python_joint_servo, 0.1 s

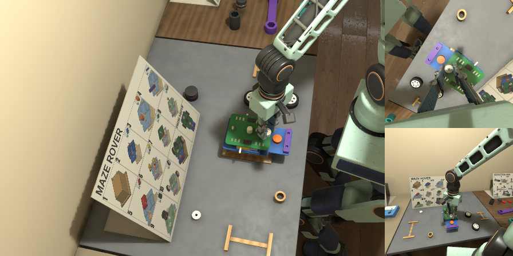R joints 51 20 88 137 -28 46 -98, 293 148 116, 0 0 -100, 42 91 0, 24. Torso joints 305. Base. Camera 148 757 1140, 28 -44 -85, -90 -42 -8
arm.servo_j([0.885, 0.345, 1.536, 2.390, -0.484, 0.804, -1.704])
arm.gripper.move(0.024)
torso.move(0.305)
base.move(0.000, 0.000, 0.000)

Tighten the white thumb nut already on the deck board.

arm.servo_j([0.863, 0.308, 1.496, 2.392, -0.439, 0.780, -1.603])
arm.gripper.move(0.020)
